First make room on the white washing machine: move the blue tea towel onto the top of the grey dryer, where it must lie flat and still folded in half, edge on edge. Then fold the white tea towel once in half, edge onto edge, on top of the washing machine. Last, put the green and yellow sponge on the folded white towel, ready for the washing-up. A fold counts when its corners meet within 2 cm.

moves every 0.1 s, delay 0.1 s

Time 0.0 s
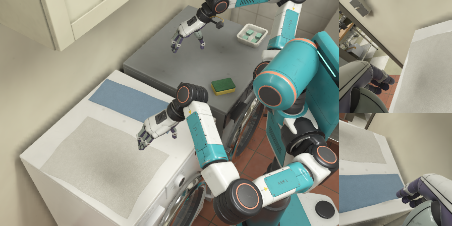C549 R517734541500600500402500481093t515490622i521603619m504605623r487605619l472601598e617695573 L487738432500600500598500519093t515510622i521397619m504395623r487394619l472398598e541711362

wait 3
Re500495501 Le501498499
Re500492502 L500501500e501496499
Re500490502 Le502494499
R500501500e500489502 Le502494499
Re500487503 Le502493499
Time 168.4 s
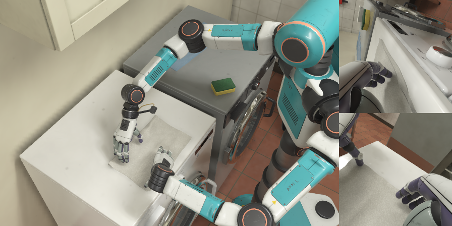C549 R463785458517598488452498413081t515503624i521597621m504601624r487599619l472598600e521712537 L485791436453584528447499415093t520522616i526387613m504381614r487380611l471386589e559739361

R511466519500496502500t500491498i500504499m500500499r500502500l500501499 L491459483499493495500t496503499i496497498
R515479526500494501500t500485498i500504500m500498499r500497500l500498501 L489470479498490492500t495503499i496496498
R520489534501492501500t500479498i500508499m500503499r500501500l500501500 L489480479498490493500t495502499e495482493
R523492541501492502500t500489499i500504499m500503500r500502500 L490487481498492494500
R525493545500492502500l500502499 L492491484499494496500
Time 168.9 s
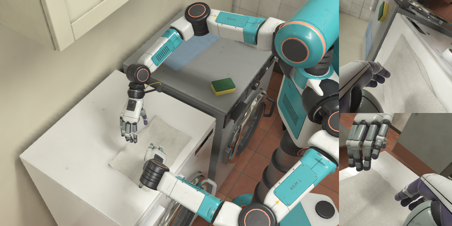C549 R472774473514599491462497408086t515498622i521598621m504599623r487600619l472597601e529705553 L479776425459589519461501408093t516523615i522383611m504381614r487380611l471386589e556730357

R526495546500492501500 L494493487499495497500t499501500
R527495546501491501500 L493493487499495496500
R528495545501491501500e529493529 L492492486499495496500
R530496543500492502500 L493492485499494496500
R532497542500492502500 L493493484499494496500
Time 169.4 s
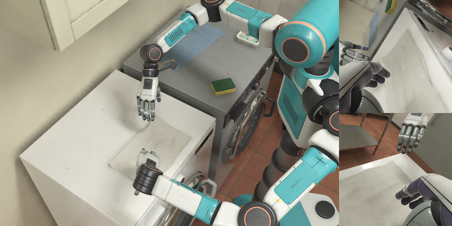C549 R487771498511599494477496403092t515494622i521600620m504601623r487602619l472598600e547703571 L475772417464592514470503405093t515525615i521383611m504381614r487380611l471386589e555726356

R535498540501491501500 L492493484498494496500
R536498538501491501500 L491493485498494496500
R538499536501491501500 L492494485499494496500
R541500534501491502500 L492494485499495496500
R543500531501491502500 L492495485499495496500
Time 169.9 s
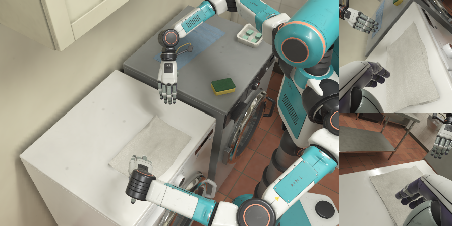C549 R507770519508600497493497400092t515494622i521600620m504601623r487602619l472598600e568700583 L471769409471595508481502402093t515525615i521383611m504381614r487380611l471386589e553723357

R545501529500491501500 L492496485499495496500
R545501527500491501500 L492496485498494497500
R546502525501491502500e543491509 L492496486498494497500
R548503523501491502500e544493506 L493497486499495496500e495492503
R549504522501492501500 L493498487499496496500
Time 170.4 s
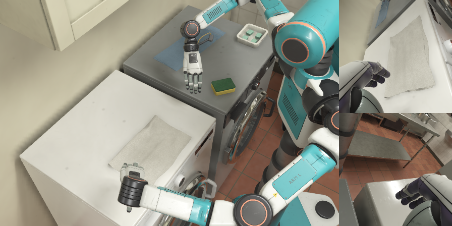C549 R532771533504600499510498401092t515494622i521600620m504601623r487602619l472598600e592695589 L467767400477597503491501400093t515525615i521383611m504381614r487380611l471386589e550719358

R548503521500492501500 L493497488499496497500
R548504520500491501500 L494498489499495497500
R544503518501492502500 L494498489499495498500
R538503516501494501500e535493495 L495499491499497498500
R529502512501495500500 L496499493499498498500
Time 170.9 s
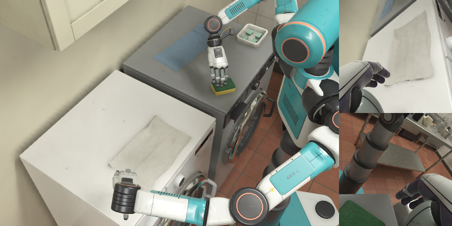C549 R554773543500600500524500403092t515494622i521600620m504601623r487602619l472598600e610689588 L464766395482598501498500400093t515525615i521383611m504381614r487380611l471386589e548717360

R519501509500496500500 L497499496499498499500
R510501505500498500500 L499499498
R503500501 L500499499
hold
hold
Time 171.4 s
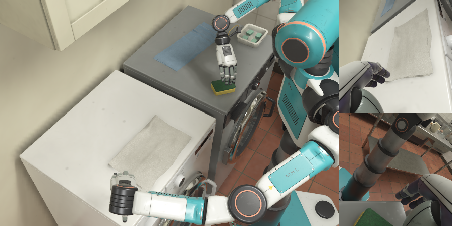C549 R561773546500600500528500404092t515494622i521600620m504601623r487602619l472598600e618688587 L463766393483599499500499400093t515525615i521383611m504381614r487380611l471386589e547716362

R500507500
R500515500
R499523501
R499528501
R499528500
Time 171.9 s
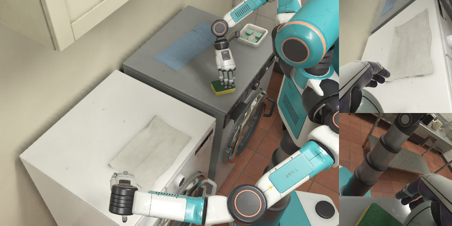C549 R561783546500600500528500404092t515494622i521600620m504601623r487602619l472598600e613690588 L463766393483599499500499400093t515525615i521383611m504381614r487380611l471386589e547716362

R500524500
R501517500
R501511500
R500506500
hold
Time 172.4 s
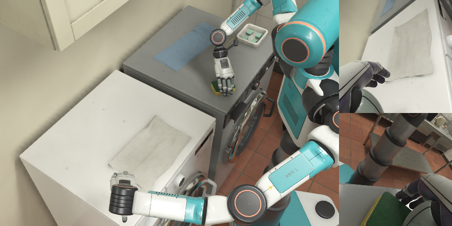C549 R561792546500600500528500404092t515494622i521600620m504601623r487602619l472598600e607692589 L463766393483599499500499400093t515525615i521383611m504381614r487380611l471386589e547716362

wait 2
Rt500503500i500497501m500497500r500496500l500498501
Rt500506500i500494502m500494500r500492500l500495502
Rt500509500i500491502m500491500r500490500l500492503
Rt500511500i500490502m500489500r500489500l500493503
Rt500511500i500489502m500489500r500489500l500496502
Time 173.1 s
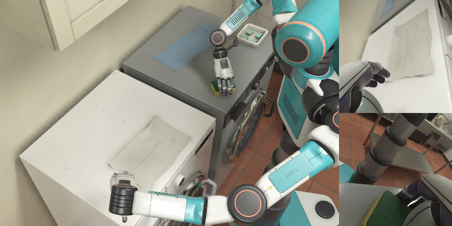C549 R561792546500600500528500404078t515501622i521593622m504594623r487593619l472592603e607692589 L463766393483599499500499400093t515525615i521383611m504381614r487380611l471386589e547716362

Rt500510500i500491501m500489500r500489500l500497501
Rt500508500i500494500m500489500r500495500l500495502
Rt500507500i500493500m500495500r500495500l500492502
Rt500508500i500498500m500495500r500495500
Rt500508500i500496500l500498501
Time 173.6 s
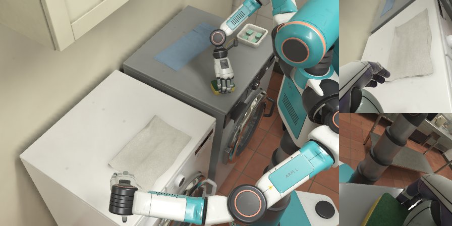C549 R561792546500600500528500404058t515510622i521582623m504581623r487582619l472585605e607692589 L463766393483599499500499400093t515525615i521383611m504381614r487380611l471386589e547716362

Rt499497500i500497500
Rt499496499i500497500
Ri500497500l501497501
Rt500509499i501500500m500498499r500496500l501493501
Rt500514499i500498500m500497499
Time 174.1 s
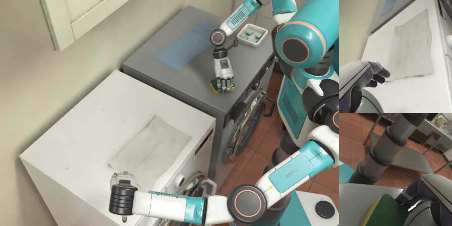C549 R561792546500600500528500404058t515506622i521580623m504579624r487579620l472582606e607692589 L463766393483599499500499400093t515525615i521383611m504381614r487380611l471386589e547716362

Rt500518498i500496500m500496499
Rr500497500
Rt500513498i500495500m500495499r500497500l500499501
Ri500495499m500495499r500496500l500498501
Rt500510498i500494499m500495499
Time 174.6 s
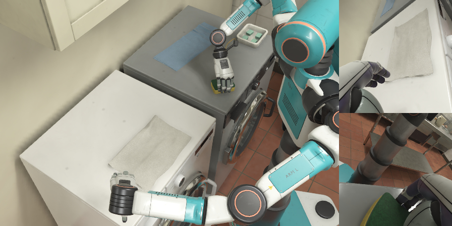C549 R561792546500600500528500404046t516517621i521579623m504577623r487576620l473577607e607692589 L463766393483599499500499400093t515525615i521383611m504381614r487380611l471386589e547716362

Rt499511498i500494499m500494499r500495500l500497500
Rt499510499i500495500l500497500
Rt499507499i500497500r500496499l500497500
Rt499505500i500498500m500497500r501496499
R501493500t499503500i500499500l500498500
